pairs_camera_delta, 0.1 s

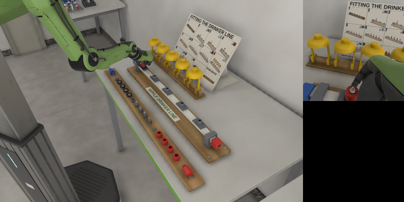R -43 -207 1344, -12 42 90, 93 -28 25, 18, tips 14 24 124, 15 70 125, 7 44 63, -11 43 56. Base. Camera 786, -7 -77 -63

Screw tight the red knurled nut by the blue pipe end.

position x=+0 y=+0 z=+0 rotation rx=-1.2 ry=-0.5 rz=-0.9 grip=+1 thumb thumb_x=+0 thumb_y=+0 thumb_z=+0 index index_x=+0 index_y=+1 index_z=+0 middle middle_x=+0 middle_y=-2 middle_z=+7 ring ring_x=+0 ring_y=-1 ring_z=+4 | base forward=+0 left=+0 turn_left=+0.0
